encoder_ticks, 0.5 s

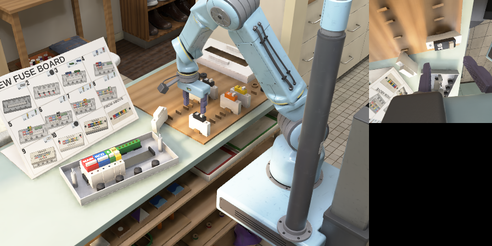R joints -52 27 -53 127 22 48 51, 436 62 118, 0 0 -100, -100 -2 0, 60. Torso joints 530. Base. Camera -423 960 948, 56 -58 -59, -72 -69 -1
1459,2358,1441,3491,2293,2594,2627,60,530,0,0,2048

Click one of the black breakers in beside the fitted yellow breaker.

1482,2348,1440,3503,2290,2583,2603,60,530,0,0,2048
